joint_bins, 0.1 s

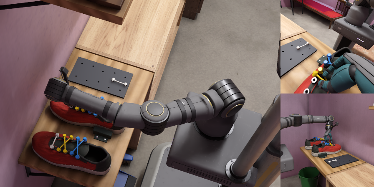R joints -47 85 -85 52 55 110 170, 520 77 93, 25 -37 -89, -96 -19 -19, 4, tips 13 27 104, 13 51 105, 5 37 62. Torso joints 457. Base. Camera 217 901 1515, 7 -54 -84, -95 -30 11

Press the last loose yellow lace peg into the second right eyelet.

129 129 128 124 127 129 128 14 128 128 128 128 128 128 128 128 128 128 128 128 128
